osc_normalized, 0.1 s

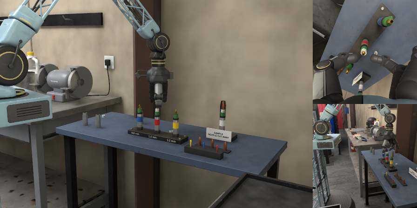R 658 -143 141, -3 -5 -100, 69 72 -6, 28, tips 0 -27 158, 30 123 158, 0 24 160, -30 124 158. Camera -339 -1160 449, 68 70 -20, 72 -69 0

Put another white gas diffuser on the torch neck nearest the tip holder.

[0.079, -0.003, 0.031, 0.000, 0.000, 0.000, 0.64, 0.000, 0.000, 0.000, 0.000, 0.000, 0.000, 0.000, 0.000, 0.000, 0.000, 0.000, 0.000]
